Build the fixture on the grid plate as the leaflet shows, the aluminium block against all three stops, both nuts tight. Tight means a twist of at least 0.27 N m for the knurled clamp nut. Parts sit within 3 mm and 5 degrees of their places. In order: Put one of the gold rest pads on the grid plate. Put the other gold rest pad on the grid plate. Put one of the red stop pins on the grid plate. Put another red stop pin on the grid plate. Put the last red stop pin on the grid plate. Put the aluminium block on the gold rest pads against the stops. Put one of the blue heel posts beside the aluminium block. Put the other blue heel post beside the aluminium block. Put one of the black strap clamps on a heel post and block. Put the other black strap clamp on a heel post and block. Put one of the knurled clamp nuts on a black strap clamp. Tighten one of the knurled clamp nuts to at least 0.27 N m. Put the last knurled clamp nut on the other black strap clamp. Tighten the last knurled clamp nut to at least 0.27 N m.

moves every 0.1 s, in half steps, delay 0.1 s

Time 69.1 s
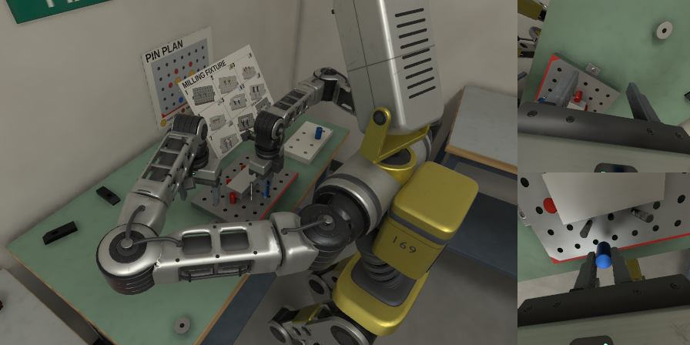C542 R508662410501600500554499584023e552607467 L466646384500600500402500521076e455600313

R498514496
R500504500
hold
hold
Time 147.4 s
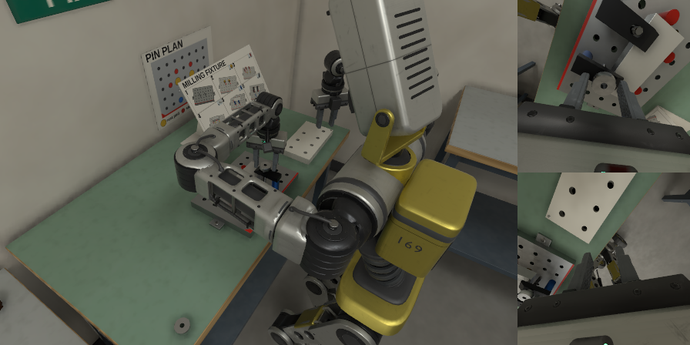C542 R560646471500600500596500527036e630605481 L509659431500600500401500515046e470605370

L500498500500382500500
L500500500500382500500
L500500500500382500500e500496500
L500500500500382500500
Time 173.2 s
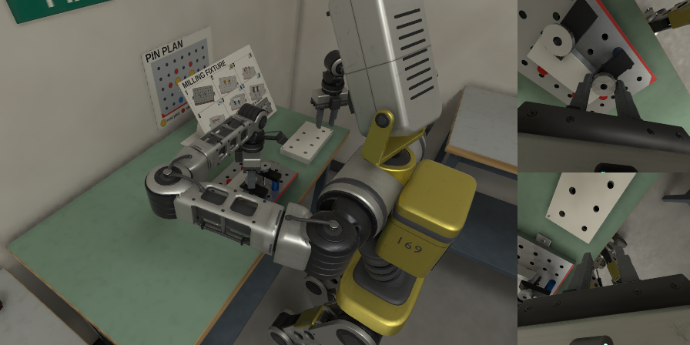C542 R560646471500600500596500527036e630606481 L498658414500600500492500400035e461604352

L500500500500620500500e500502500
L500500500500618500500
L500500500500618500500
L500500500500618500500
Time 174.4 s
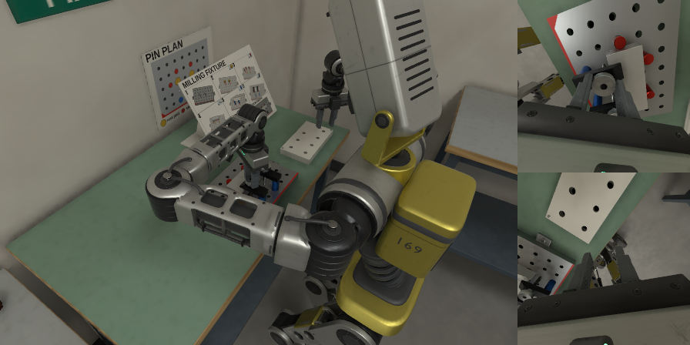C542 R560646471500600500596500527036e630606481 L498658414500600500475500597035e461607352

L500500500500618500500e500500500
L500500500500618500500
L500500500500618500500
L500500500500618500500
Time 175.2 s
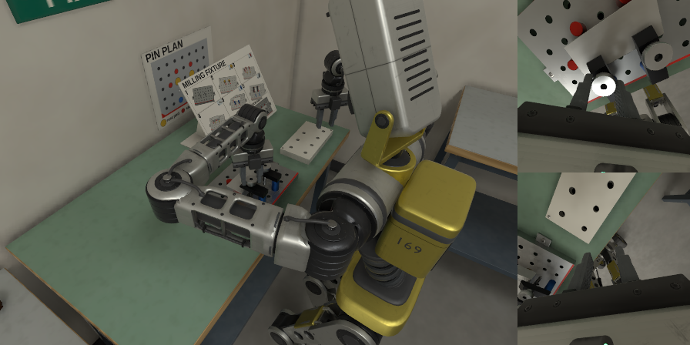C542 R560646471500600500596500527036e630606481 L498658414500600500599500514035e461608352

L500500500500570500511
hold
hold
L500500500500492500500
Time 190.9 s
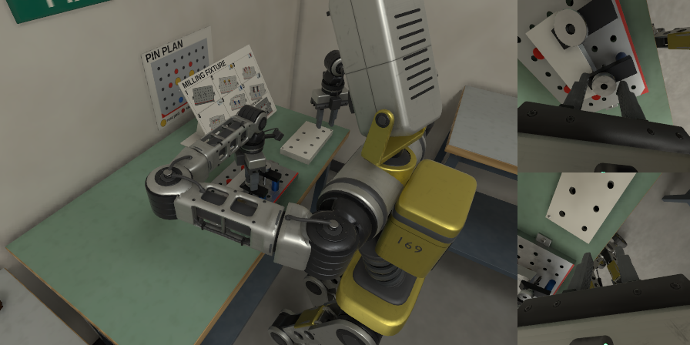C542 R560646471500600500596500527036e630606481 L498659414500600500540500409046e461605352

L500500500500476500463
L500500502500496500500
hold
hold
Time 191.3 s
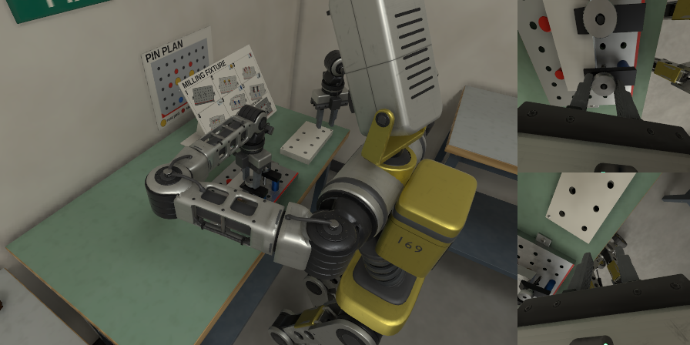C542 R560646471500600500596500527036e630605481 L498659414500600500567500426035e461605352

L500500500500550500500
L500500500500600500500
L500500502500618500500e500500500
L500500502500618500500
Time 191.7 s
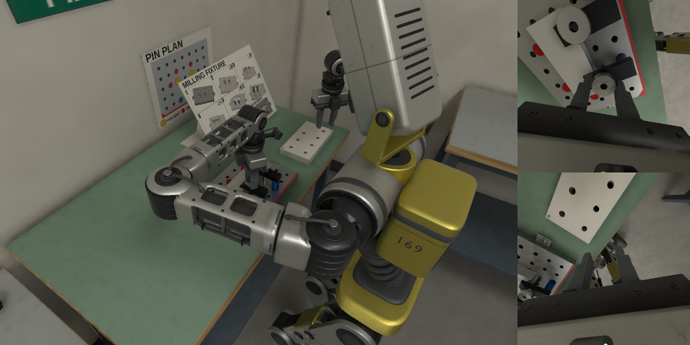C542 R560646471500600500596500527036e630605481 L498659414500600500525500403035e461605352

L500500500500618500500
L500500500500618500500
L500500500500618500500e500502500
L500500500500620500500
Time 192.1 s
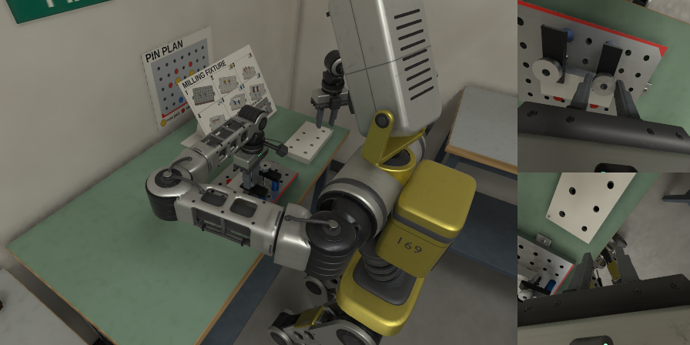C542 R560646471500600500596500527036e630606481 L498659414500600500440500420035e461606352

L500500500500620500500
L500500500500618500500
L500500500500618500500e500500500
L500500500500618500500
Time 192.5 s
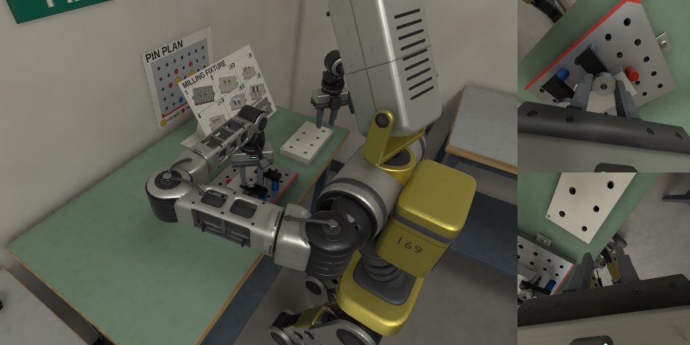C542 R560646471500600500596500527036e630606481 L498659414500600500400500497035e461607352

L500500500500618500500
L500500500500618500500
L500500500500618500500e502498504
L500500500500620500500
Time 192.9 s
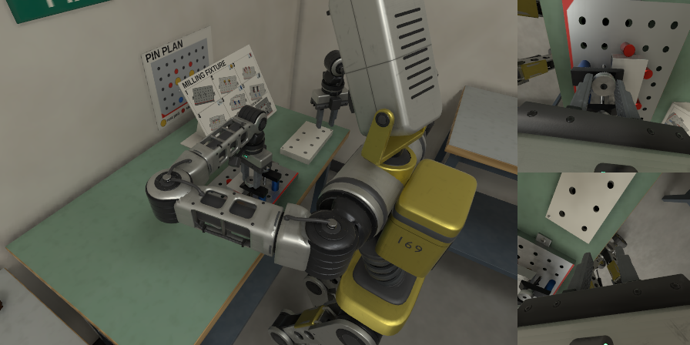C542 R560646471500600500596500527036e630605481 L498659414500600500435500576035e461608352

L500500500500620500500
L500500500500618500500
L500500500500618500500
L500500500500618500500e500496502
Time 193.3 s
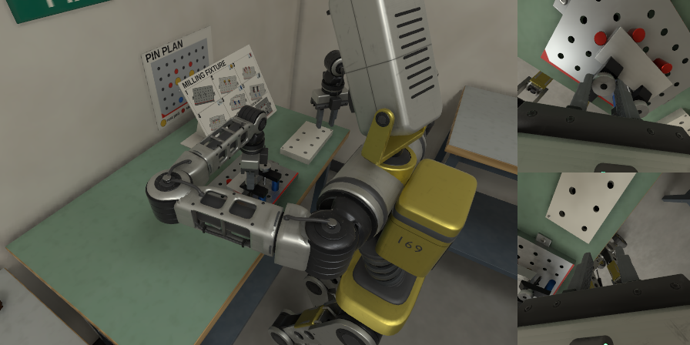C542 R560646471500600500596500527036e630605481 L498659414500600500519500598035e461608352

L500500500500618500500
L500500500500618500500
L500500502500620500500
L500500502500620500500
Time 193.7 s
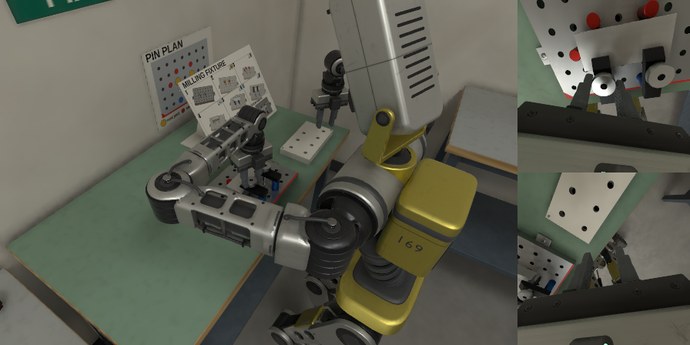C542 R560646471500600500596500527036e630605481 L498659414500600500589500546035e461608352

L500500502500618500500
L500500502500610500514e498496500
L500500502500568500511
L500500500500524500500
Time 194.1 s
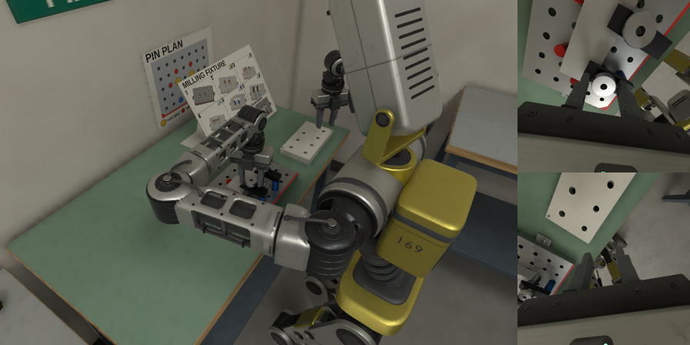C542 R560646471500600500596500527036e630605481 L498659414500600500594500466049e461609352

hold
L500500500500492500500
L500500500500452500500
L500500500500408500500
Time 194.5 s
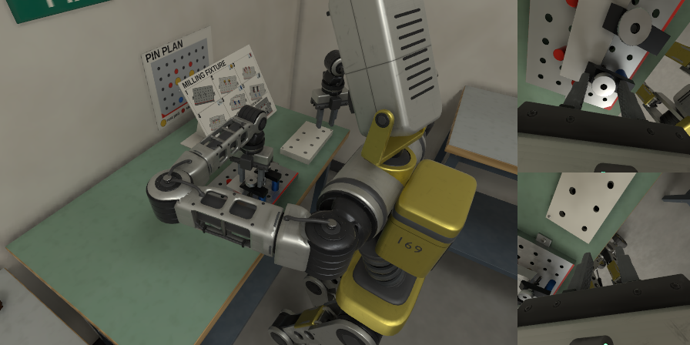C542 R560646471500600500596500527036e630606481 L498659414500600500595500469046e461608352

L500500500500388500500
L500500500500386500500e498496500
L500500500500386500500
L500500500500386500500
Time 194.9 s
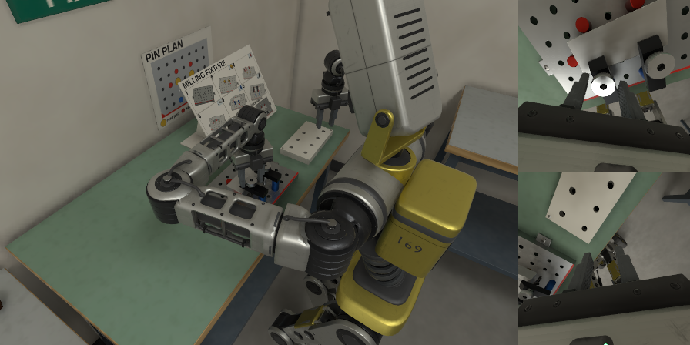C542 R560646471500600500596500527036e630606481 L498659414500600500587500549046e461608352

L500500500500386500500e502494498
L500500500500386500500
L500500500498386500500
L500500500500386500500
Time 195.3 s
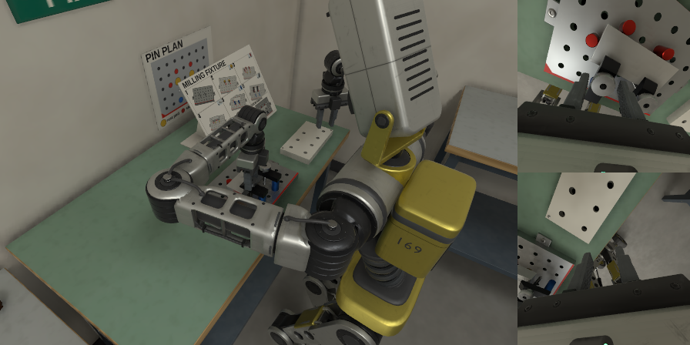C542 R560646471500600500596500527036e630606481 L498659414500600500509500600046e461608352

L500500500500386500500
L500500500500386500500e500496500
L500500500500386500500
L500500500500386500500
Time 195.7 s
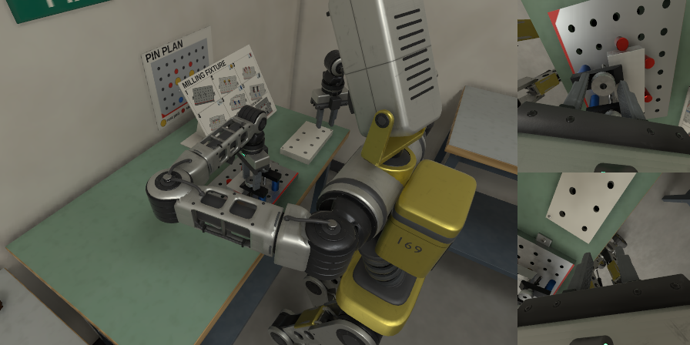C542 R560646471500600500596500527036e630606481 L498659414500600500438500579046e461608352

L500500500500386500500e500496500
L500500500500384500500
L500500500500384500500
L500500500500386498500e500492498
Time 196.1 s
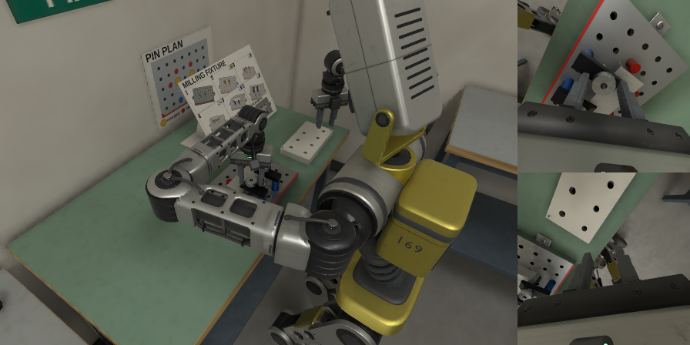C542 R560646471500600500596500527036e630605481 L498659414500600500400500503046e461607352

L500500500500386498500
L500500500500386500500
L500500498500386500500
L500500498500386500500
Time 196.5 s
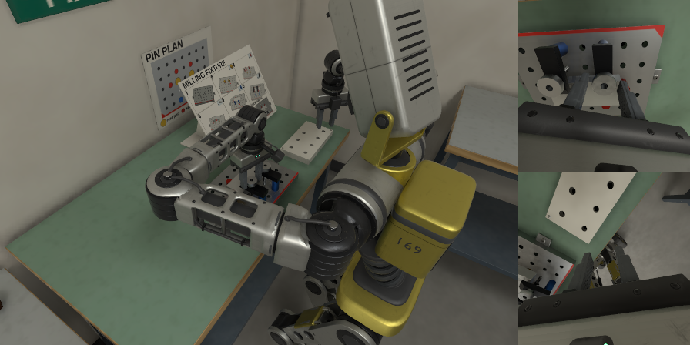C542 R560646471500600500596500527036e630606481 L498659414500600500433500426046e461606352

L500500500500386500500
L500500500500386500500e500494500
L500500500500386500500
L500500500500394500460
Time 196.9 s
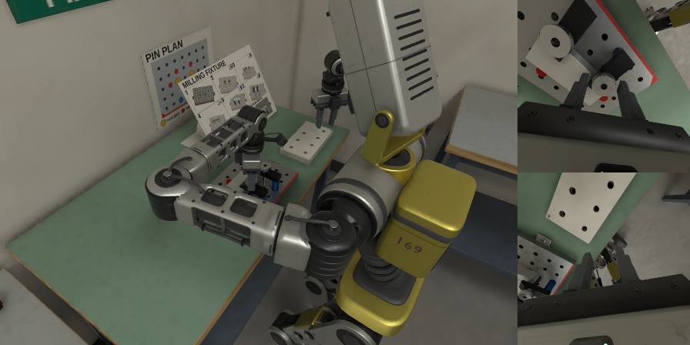C542 R560646471500600500596500527036e630606481 L498659414500600500513500401046e461606352

L500502500500434500460
L500500500500476500465
hold
hold
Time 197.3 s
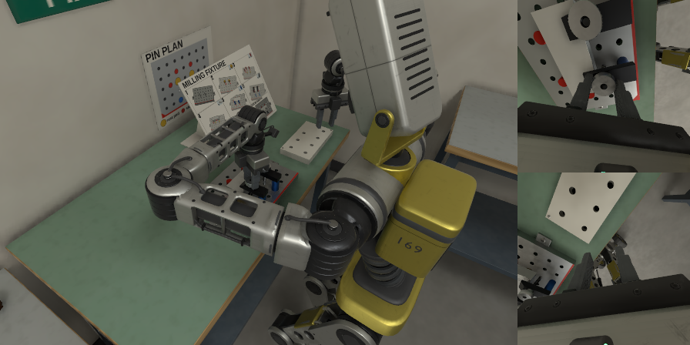C542 R560646471500600500596500527036e630606481 L498659414500600500551500414035e461606352

hold
L500500500500546500500e500496500
L500500500500592500500
L500500500500606500500
L500500500500606500500
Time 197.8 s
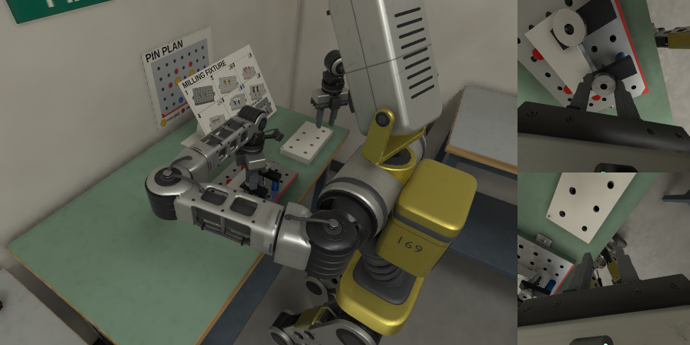C542 R560646471500600500596500527036e630605481 L498659414500600500510500400035e461606352

L500500500500608500500e500502500
L500500500500608500500
L500500500500608500500
L500500500500608500500
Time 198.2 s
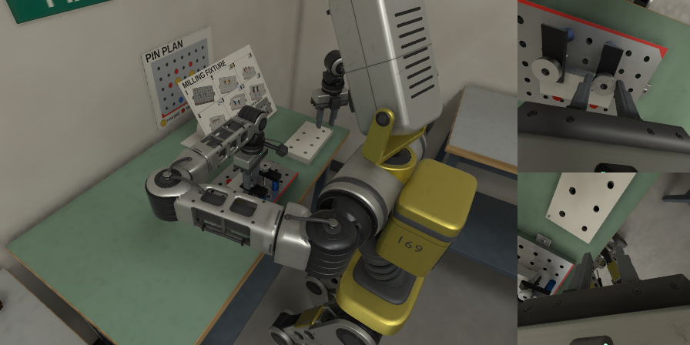C542 R560646471500600500596500527036e630605481 L498659414500600500442500418035e461606352

Re500500498 L500500500500608500500e500498500
L500500500500608500500
L500500500500608500500
L500500500500608500500
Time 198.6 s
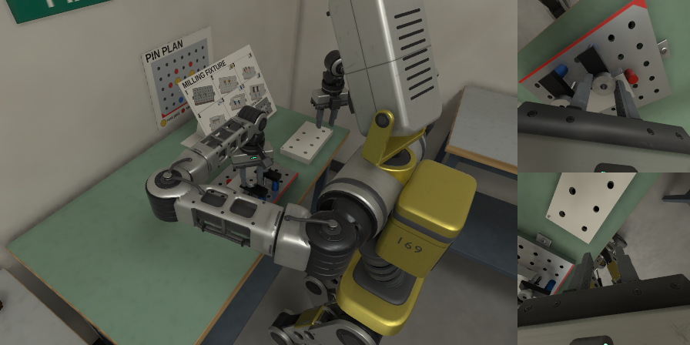C542 R560646471500600500596500527036e630605481 L498659414500600500401500486035e461607352

L500500500500608500500e500500500
Re498506502 L500500500500608500500
L500500500500608500500
L500500500500608500500
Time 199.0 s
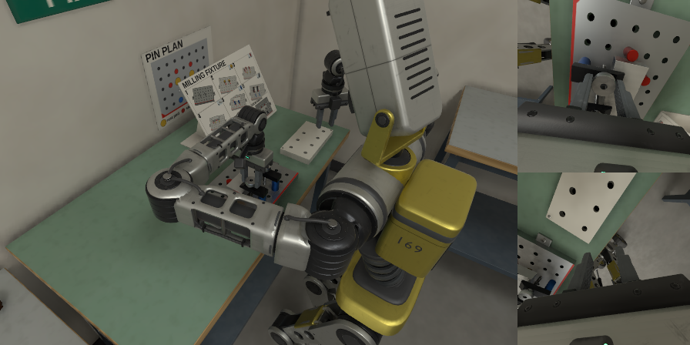C542 R560646471500600500596500527036e630606481 L498659414500600500422500563035e461607352

L500500500500608500500e502496504
L500500500500604500500
L500500500500584500500
L500500500500562500500
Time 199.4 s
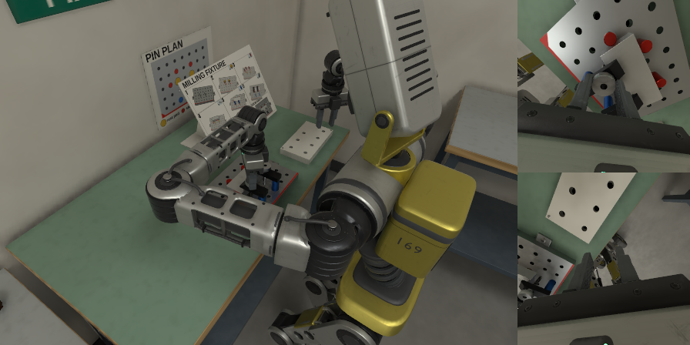C542 R560646471500600500596500527036e630606481 L498659414500600500491500600035e461608352

L500500502500554500500
L500500502500548500500
L500500502500530500500
hold
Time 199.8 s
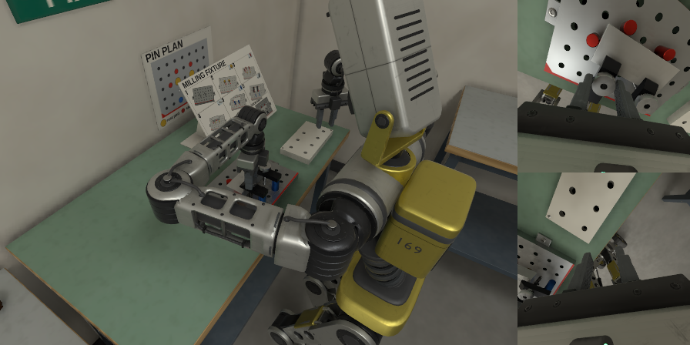C542 R560646471500600500596500527036e630606481 L498659414500600500533500594035e461608352

hold
L500500500500518500500
L500500500500536500500
L500500502500542500500
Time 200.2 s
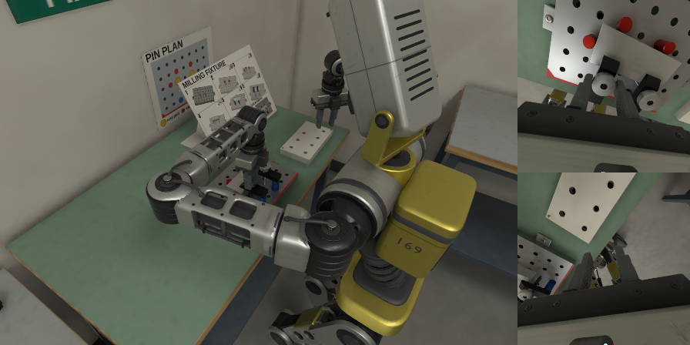C542 R560646471500600500596500527036e630606481 L498659414500600500542500591035e461608352

L500500502500540500500e500496500
L500500502500528500500
hold
hold
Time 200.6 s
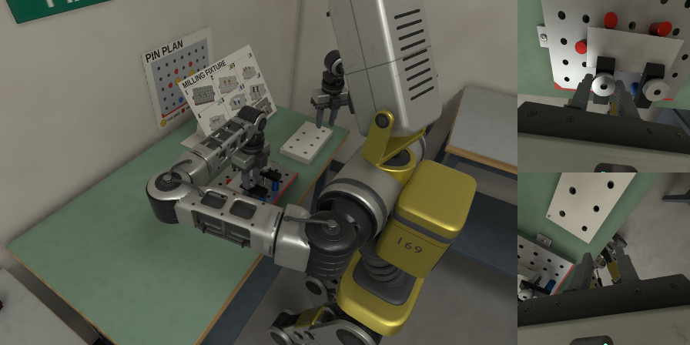C542 R560646471500600500596500527036e630606481 L498659414500600500563500577035e461608352

L500500500500502500515
hold
hold
L500500500
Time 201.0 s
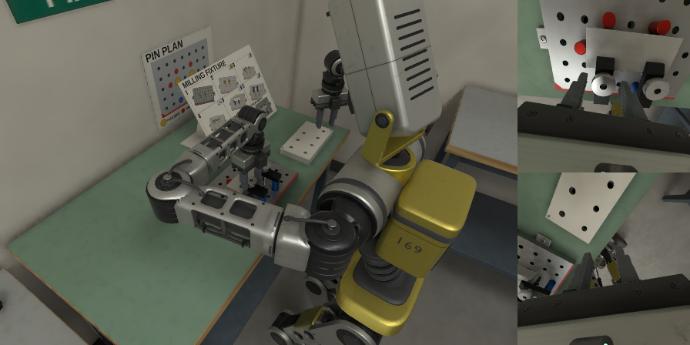C542 R560646471500600500596500527036e630606481 L498659414500600500564500577050e461608352

L500498500
L500484500
L500466500
L500446496
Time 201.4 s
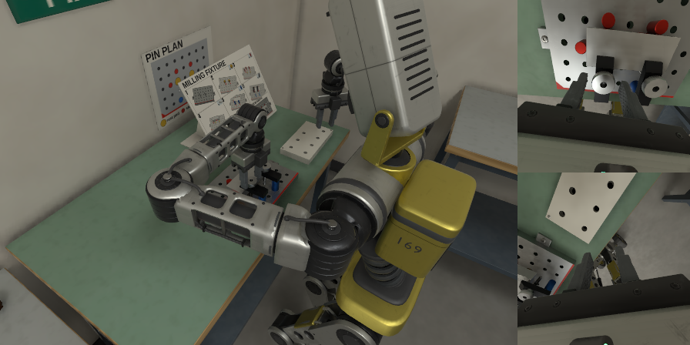C542 R560646471500600500596500527036e630606481 L498657414500600500565500576050e461607352

L501432486
L501438460
L501452436
L501460422e484476435
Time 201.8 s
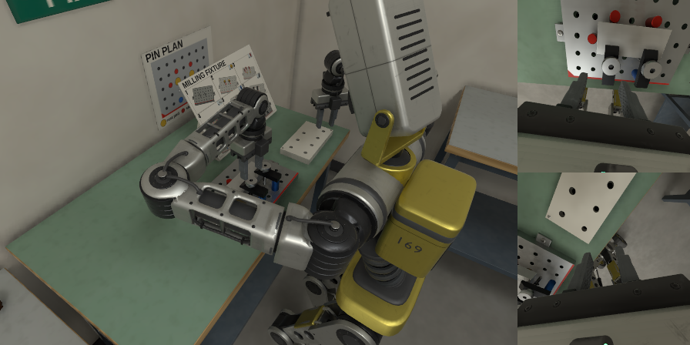C542 R560646471500600500596500527036e630606481 L498643406500600500565500576050e459600346

L501466420500500500500
L501476436
L500486458
L502494482
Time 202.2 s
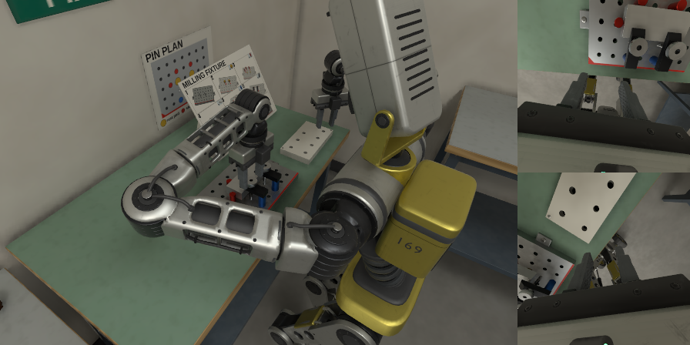C542 R560646471500600500596500527036e630606481 L498637392500600501565500576050e457597334

L501498494
hold
hold
hold
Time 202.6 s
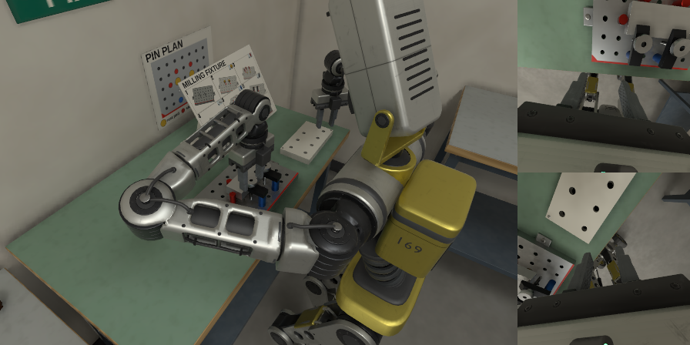C542 R560646471500600500596500527036e630606481 L498637391500600500565500576050e457597334

hold
hold
hold
hold
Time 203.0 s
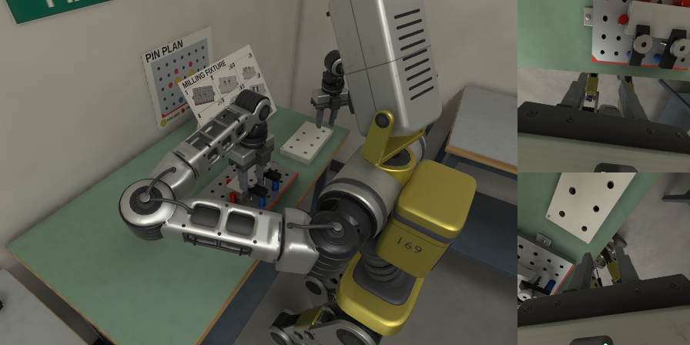C542 R560646471500600500596500527036e630606481 L498637391500600500565500576050e457597334

hold
hold
hold
hold
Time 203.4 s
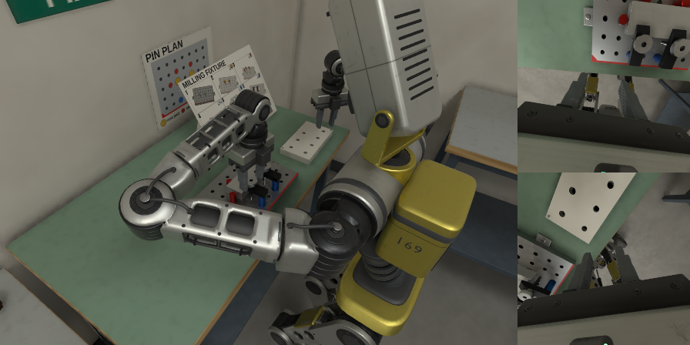C542 R560646471500600500596500527036e630606481 L498637391500600500565500576050e457597334

done
